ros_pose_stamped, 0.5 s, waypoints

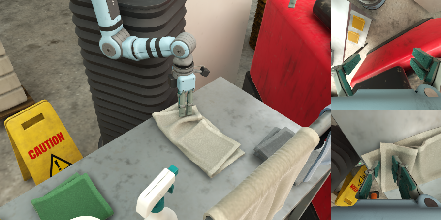R 317 -226 27, 6 -6 -100, 68 -73 8, 31. L 552 212 263, 0 0 -100, 0 100 0, 120. Camera 569 -896 714, -31 65 -70, 91 42 -1
right_pose: {position: {x: 0.3173, y: -0.2261, z: 0.0268}, orientation: {x: 0.930, y: 0.364, z: 0.015, w: 0.039}}
right_gripper: {position: 0.0314}
left_pose: {position: {x: 0.5519, y: 0.2123, z: 0.2632}, orientation: {x: 0.000, y: -1.000, z: 0.000, w: 0.000}}
left_gripper: {position: 0.1200}

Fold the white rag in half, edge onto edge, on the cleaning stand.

right_pose: {position: {x: 0.3200, y: -0.2234, z: 0.0263}, orientation: {x: 0.931, y: 0.363, z: 0.015, w: 0.039}}
right_gripper: {position: 0.0105}
left_pose: {position: {x: 0.5520, y: 0.2119, z: 0.2632}, orientation: {x: 0.000, y: -1.000, z: 0.000, w: 0.000}}
